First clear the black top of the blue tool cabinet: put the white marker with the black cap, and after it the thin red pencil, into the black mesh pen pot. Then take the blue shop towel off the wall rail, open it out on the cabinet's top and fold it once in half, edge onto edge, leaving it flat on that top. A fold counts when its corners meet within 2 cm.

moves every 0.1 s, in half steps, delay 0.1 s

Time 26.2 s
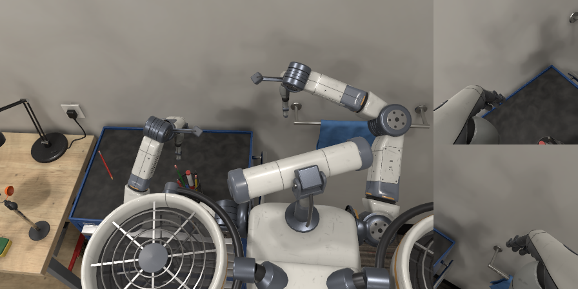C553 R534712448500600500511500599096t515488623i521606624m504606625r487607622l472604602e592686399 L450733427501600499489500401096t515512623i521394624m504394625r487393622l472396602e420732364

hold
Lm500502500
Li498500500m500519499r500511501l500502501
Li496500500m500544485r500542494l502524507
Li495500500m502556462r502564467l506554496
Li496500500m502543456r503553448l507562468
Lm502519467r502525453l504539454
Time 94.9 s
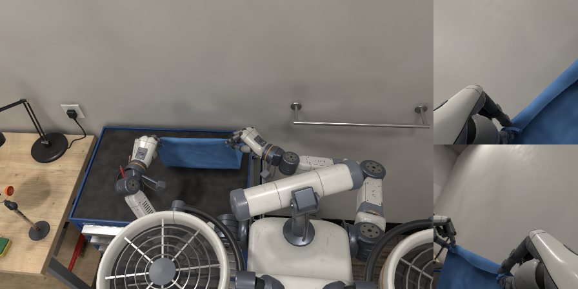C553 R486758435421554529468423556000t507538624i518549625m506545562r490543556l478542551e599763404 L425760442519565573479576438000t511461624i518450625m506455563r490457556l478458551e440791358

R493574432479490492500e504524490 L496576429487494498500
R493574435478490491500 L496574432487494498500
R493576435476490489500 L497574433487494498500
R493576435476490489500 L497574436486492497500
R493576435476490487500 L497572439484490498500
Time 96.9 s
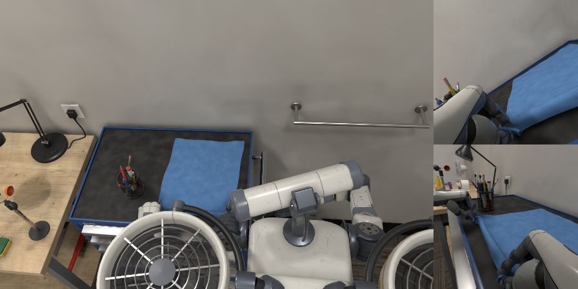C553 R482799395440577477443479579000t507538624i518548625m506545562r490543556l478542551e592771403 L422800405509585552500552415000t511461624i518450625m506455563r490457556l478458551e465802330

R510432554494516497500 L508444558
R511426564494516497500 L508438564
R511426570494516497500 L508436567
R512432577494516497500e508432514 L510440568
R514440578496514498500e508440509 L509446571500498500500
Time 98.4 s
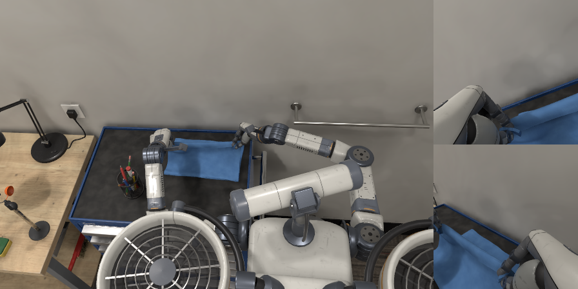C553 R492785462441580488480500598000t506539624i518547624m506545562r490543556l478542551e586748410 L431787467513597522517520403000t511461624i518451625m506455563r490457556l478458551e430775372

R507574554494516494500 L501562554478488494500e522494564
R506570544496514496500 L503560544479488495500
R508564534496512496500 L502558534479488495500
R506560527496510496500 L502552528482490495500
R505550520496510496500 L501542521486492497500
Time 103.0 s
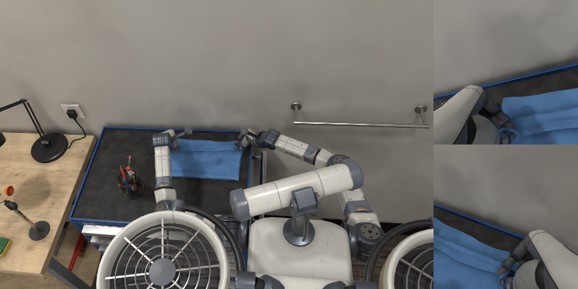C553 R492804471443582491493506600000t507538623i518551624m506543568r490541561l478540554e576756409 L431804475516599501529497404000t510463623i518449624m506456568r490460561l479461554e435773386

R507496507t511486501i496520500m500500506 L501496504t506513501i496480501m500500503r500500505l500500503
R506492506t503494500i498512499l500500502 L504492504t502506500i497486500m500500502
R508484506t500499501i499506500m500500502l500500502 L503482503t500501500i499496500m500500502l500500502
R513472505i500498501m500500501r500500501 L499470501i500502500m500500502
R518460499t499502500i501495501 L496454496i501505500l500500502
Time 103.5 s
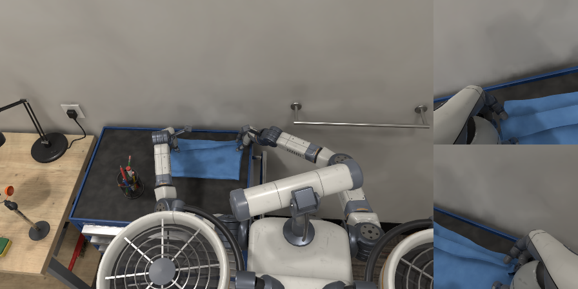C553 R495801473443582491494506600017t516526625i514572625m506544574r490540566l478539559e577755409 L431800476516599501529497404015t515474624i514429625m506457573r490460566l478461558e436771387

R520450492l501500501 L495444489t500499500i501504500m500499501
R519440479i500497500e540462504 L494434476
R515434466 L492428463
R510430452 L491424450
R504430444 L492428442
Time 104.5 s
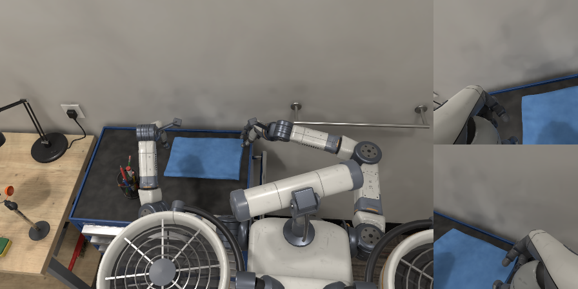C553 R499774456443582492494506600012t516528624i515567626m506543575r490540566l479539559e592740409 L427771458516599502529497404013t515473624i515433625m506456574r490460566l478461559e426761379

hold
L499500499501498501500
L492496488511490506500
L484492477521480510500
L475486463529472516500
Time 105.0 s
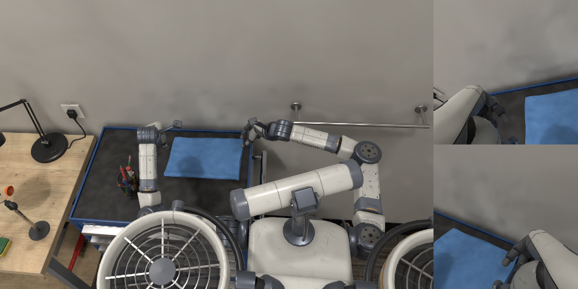C553 R499774456443582491494506600012t516528624i515567626m506543575r490540566l479539559e592740409 L425770456512599510536506407013t515473624i515433625m506456574r490460566l478461559e425763374

L469482453535468519500
L460474441541464519500
L452468432545464518500
L445464425546468517500
L438462418548470515500
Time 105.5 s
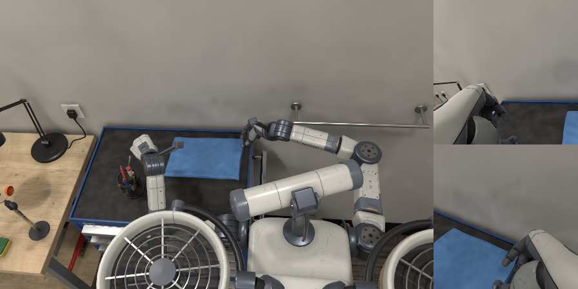C553 R499774456443582491494506600012t516528624i515567626m506543575r490540566l479539559e592740409 L410761439485584552559550437013t515473624i515433625m506456574r490460566l478461559e434785360

L431468413546476508500
L426476410545482504500
L422490412541490497500
L419506412537498490500
L419528420533506480500
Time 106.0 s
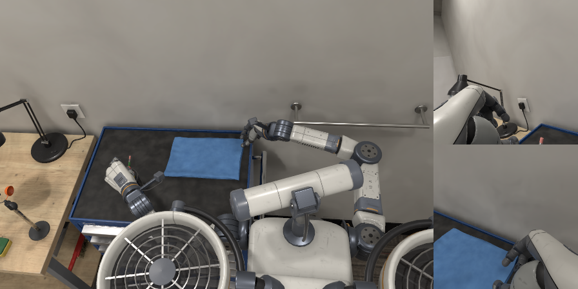C553 R500774456443582491494506600012t516528624i515567626m506543575r490540566l479539559e592740409 L391756419479561576566566465013t515473624i515433625m506456574r490460566l478461559e448798352

L421546429529512470500
L432562443521518461500
L443572458515524455500
L457574478508526451500
L468574492500526448500
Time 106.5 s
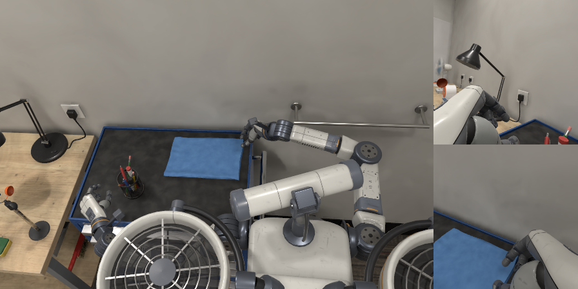C553 R499774456443582491494506600012t516528624i515567626m506543575r490540566l479539559e592740409 L374774406520547586582540459013t515473624i515433625m506456574r490460566l478461559e443794348

L480568502494526445500
L488558508491526447500
L495546513491522456500
L498534513491516464500
L500520508493508479500
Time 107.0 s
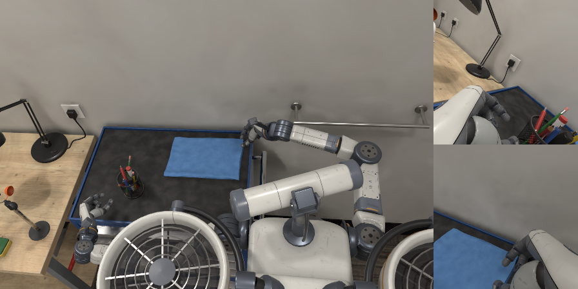C553 R499774456443582491494506600012t516528624i515567626m506543575r490540566l479539559e592740409 L373786408553538576581504442013t515473624i515433625m506456574r490460566l478461559e432782349

L500508503497502491500
L500502500499500499500
hold
hold
Lt500503501i500496501m500500503r500500501
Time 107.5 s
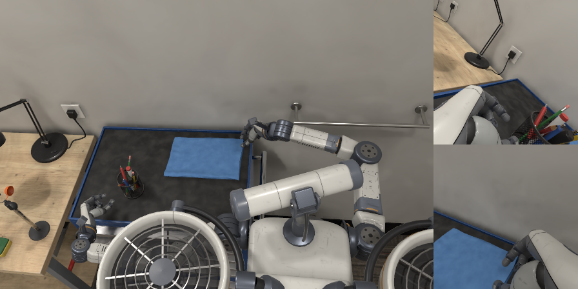C553 R499774456443582491494506600012t516528624i515567626m506543575r490540566l479539559e592740409 L374787408555537575581500441013t515473624i515433625m506456574r490460566l478461559e431781349

Lt500514502i500484502m499496520r500504510l501501504
Lt500528501i502472501m498475542r498491538l501501523
Lt500534498i504468498m497451546r496458554l498479545
Lt500527497i505480498m498443531r496439545l491445542
Li504487498m500464510r499446520l492439522
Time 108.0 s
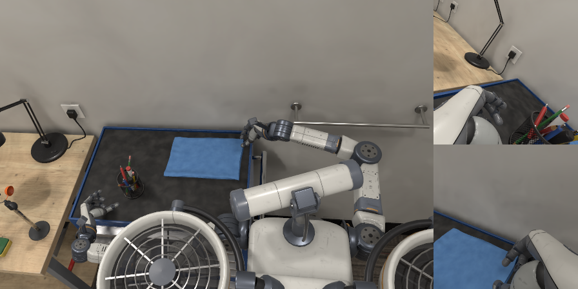C553 R499774456443582491494506600012t516528624i515567626m506543575r490540566l479539559e592740409 L374787408555537575581500441085t515507624i519399625m503414625r487427621l477443604e431781349

Lm501480500r501473502l495455499
Lr501485497l500481493
Lr500492498l501492496
Lm500498500
L508506512
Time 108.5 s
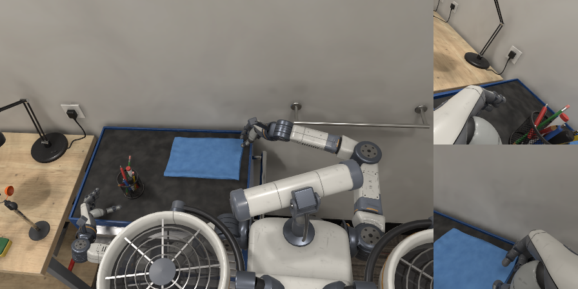C553 R499774456443582491494506600012t516528624i515567626m506543575r490540566l479539559e592740409 L374787408555537575581500441096t515512623i521395625m504394625r487394621l473398603e431781349

L519514526
L529522539
L534524548
L534524550
L536520549
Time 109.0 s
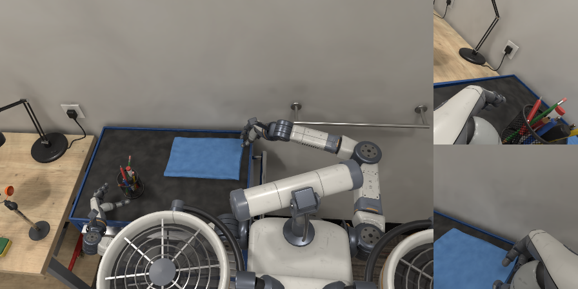C553 R499774456443582491494506600012t516528624i515567626m506543575r490540566l479539559e592740409 L381792418555538575581500441096t515512623i521395625m504394625r487394621l472396603e437789352

L533516546
L530512543
L523508533
L519508526
L512504516
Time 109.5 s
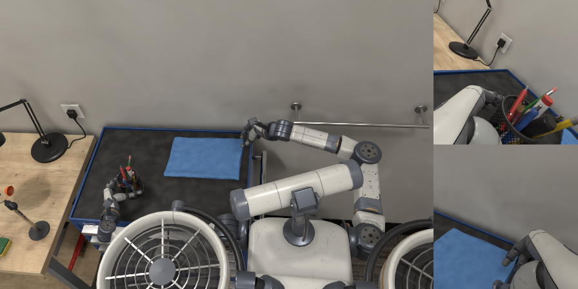C553 R499774456443582491494506600012t516528624i515567626m506543575r490540566l479539559e592740409 L389796428555538575581500441096t515512623i521395625m504394625r487394621l472396603e443794356

hold
L500500500
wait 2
Lt500483502i500512501m500512500r500512500l500510505
hold
Lt500485501i500512500m500512500r500512500l500510505
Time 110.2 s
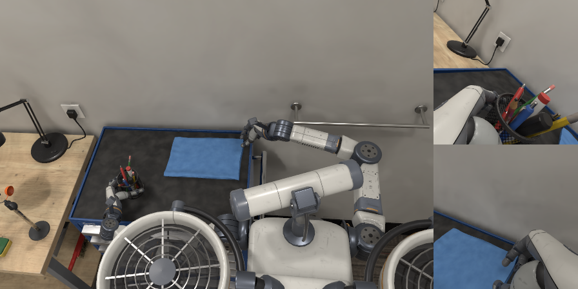C553 R499774456443582491494506600012t516528624i515567626m506543575r490540566l479539559e592740409 L390796429555537575581500441081t515500625i521405626m504403625r487403622l472404606e443794356

Lt500490499i500494499m500512500r500512500l500511503
Lt500503500m500512500r500512500l500510502
Lt500496500i500503500m499500500r500501500l500501500
Lt501485501i500513501m500498500r501500500
Lt501473500i500516501m500498500r500499500
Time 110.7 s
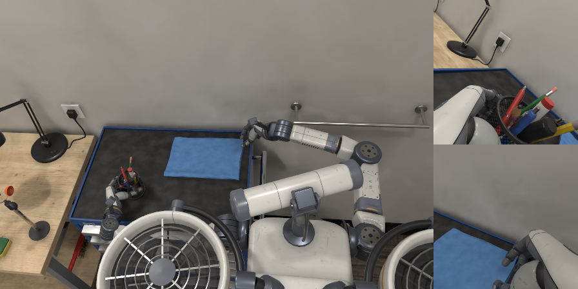C553 R499774456443582491494506600012t516528624i515567626m506543575r490540566l479539559e592740409 L390796429555538575581500441075t515498624i521408626m504408626r487409622l472411609e443794356

Lt501476499i500511500m500504499r500502500
Lt501479499m500506500
hold
hold
hold
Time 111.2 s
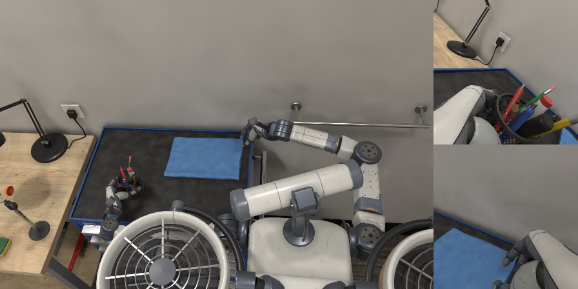C553 R499774456443582491494506600012t516528624i515567626m506543575r490540566l479539559e592740409 L390796429555538575581500441073t515495625i521408625m504407625r487408621l472410609e443794356

hold
hold
hold
hold
hold
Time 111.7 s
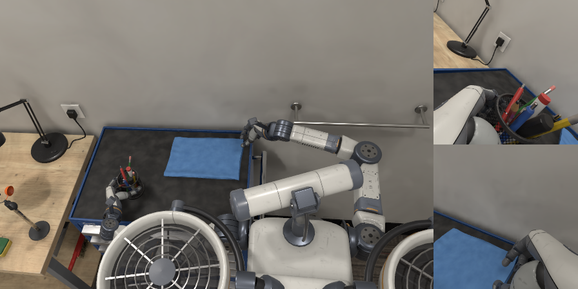C553 R499774456443582491494506600012t516528624i515567626m506543575r490540566l479539559e592740409 L390796429555538575581500441073t515495625i521408625m504407625r487408621l472410609e443794356

Le496496487
Le489490469
Le486486456
Le483482453
L501500501e483478456
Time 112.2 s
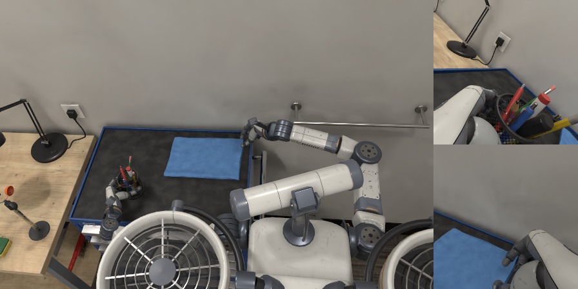C553 R499774456443582491494506600012t516528624i515567626m506543575r490540566l479539559e592740409 L389796429555538575581500441073t515495625i521408625m504407625r487408621l472410609e440791347

Le483474459
Le480470461
Le480468464
L501498501e482470470
L508492500t500480499r501504500
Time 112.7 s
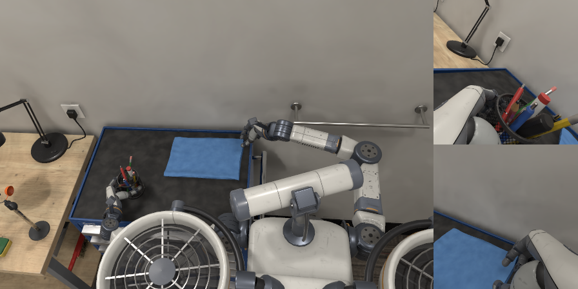C553 R499774456443582491494506600012t516528624i515567626m506543575r490540566l479539559e592740409 L390796429555538575581500441073t515495625i521408625m504407625r487408621l472410609e435784338

L517482498
L530478497
L541478494
L555484492
L567488492
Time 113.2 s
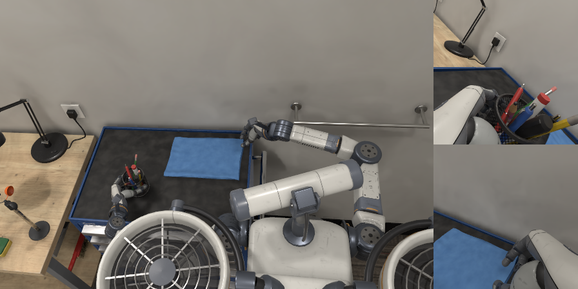C553 R499774456443582491494506600012t516528624i515567626m506543575r490540566l479539559e592740409 L399791428554538575581500441073t515495625i521408625m504407625r488408621l472410609e439784330

L575492492501502499500
L581496492
L582500491
L584500489
L582500491
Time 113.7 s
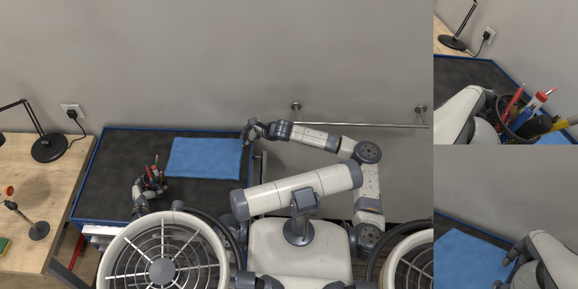C553 R499774456443582491494506600012t516528624i515567626m506543575r490540566l479539559e592740409 L420790425555537575581500441073t515495625i521408625m504407625r488408621l472410609e449786318

L582500491
L581500492
L577502491
L567506492
L552510494
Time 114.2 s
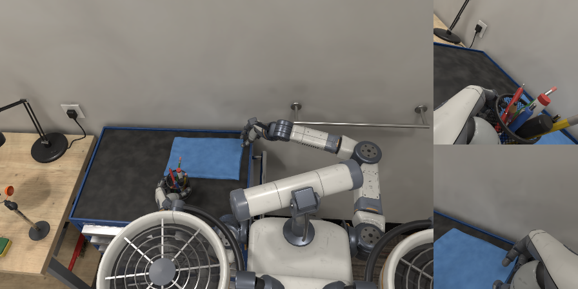C553 R499774456443582491494506600012t516528624i515567626m506543575r490540566l479539559e592740409 L441791422555537575581500441073t515495625i521408625m504407625r488408621l472410609e460787310

L538514497e523502489
L526516498e507492487
L517516498e504492490
L511514497e506498494
L507510499e504500499
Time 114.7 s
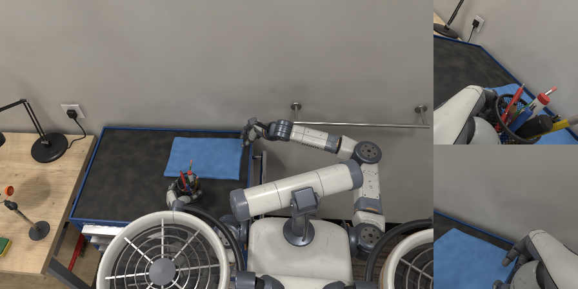C553 R499774456443582491494506600012t516528624i515567626m506543575r490540566l479539559e592740409 L448795421555537575581500441073t515495625i521408625m504407625r488408621l472410609e464786307

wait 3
Lt500490500i499505501m500503500r500502500
Lt499500500i499500500m500500501r499500500
Lt500502500i500498500m500498500r500498500l500498500
Lt500504500i500496500m500496500r500496500l500497499
Lt500511500i501490500m500489500r501489500l500487495
Lt500515498i500488499m500488500r500487500l500486493
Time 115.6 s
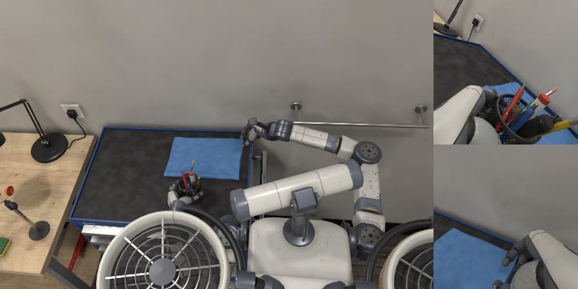C553 R499774456443582491494506600012t516528624i515567626m506543575r490540566l479539559e592740409 L448795421555537575580500441084t515501625i521402626m504402626r487403621l472406607e464786307

Lt500511498l500490495
Li500497499m500497499
Ll500499500
hold
hold
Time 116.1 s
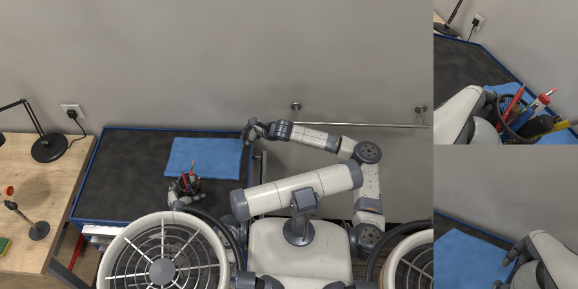C553 R499774456443582491494506600012t516528624i515567626m506543575r490540566l479539559e592740409 L448795421555537575580500441096t514512623i521394624m504394625r487393621l472395602e464786307

hold
hold
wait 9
L494498494
L486496483
L480492470
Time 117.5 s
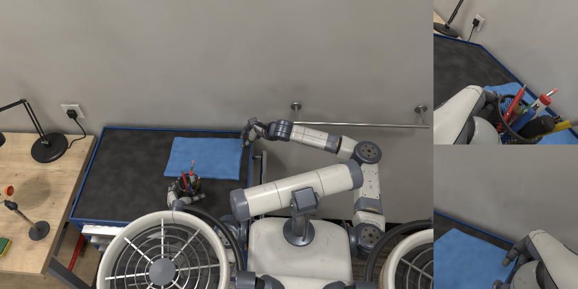C553 R499774456443582491494506600012t516528624i515567626m506543575r490540566l479539559e592740409 L447795419555537575581500441096t515512623i521394624m504394625r487393621l472397603e463784306

L474490461
L469480455
L467466454
L467452454e523496489
L467442454e527520505
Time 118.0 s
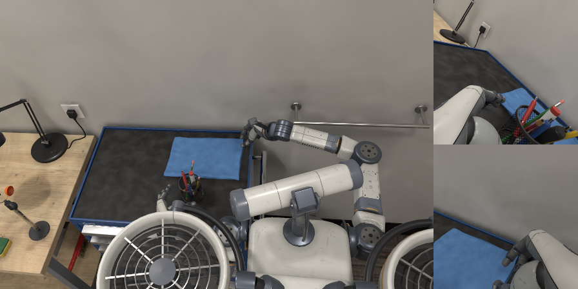C553 R499774456443582491494506600012t516528624i515567626m506543575r490540566l479539559e592740409 L438787408555537575581500441096t515512623i521394624m504394625r487393621l472397603e465778300

L471440458e520528512
L475444463e507526516
L484460477e500518514
L493482490500500500500e498510510
L499496499
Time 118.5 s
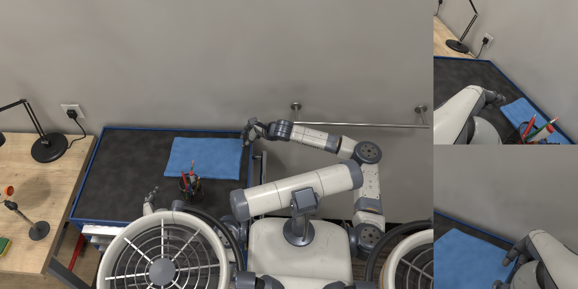C553 R499773456443582491494506600012t516528624i515567626m506543575r490540566l479539559e592740409 L433775400555537575581500441096t515512623i521394624m504394625r487393621l472397603e468783302

hold
hold
hold
hold
hold
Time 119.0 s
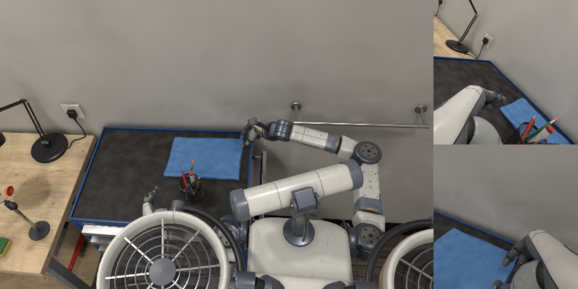C553 R499774456443582491494506600012t516528624i515567626m506543575r490540566l479539559e592740409 L433775400555537575581500441096t515512623i521394624m504394625r487393621l472397603e468783303

hold
hold
hold
hold
hold
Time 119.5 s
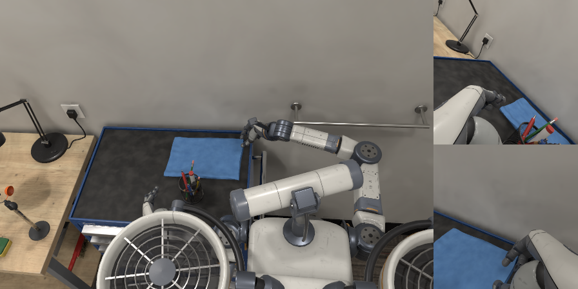C553 R499774456443582491494506600012t516528624i515567626m506543575r490540566l479539559e592740409 L433775400555537575581500441096t515512623i521394624m504394625r487393621l472397603e468783303

done
